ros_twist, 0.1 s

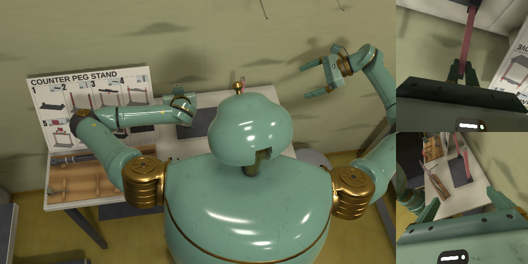R 543 -237 230, -4 82 -57, 100 5 0, 110. L 509 213 179, 81 16 -57, -20 98 0, 15. Base. Camera -277 90 1232, 51 3 -86, 6 -100 0

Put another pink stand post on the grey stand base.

right_twist: {linear: {x: 0.000, y: 0.000, z: 0.000}, angular: {x: 0.00, y: 0.00, z: 0.00}}
right_gripper: {position: 0.110}
left_twist: {linear: {x: 0.004, y: 0.001, z: -0.001}, angular: {x: 0.03, y: -0.02, z: 0.00}}
left_gripper: {position: 0.034}
cmd_vel: {linear: {x: 0.000, y: 0.000}, angular: {z: 0.00}}
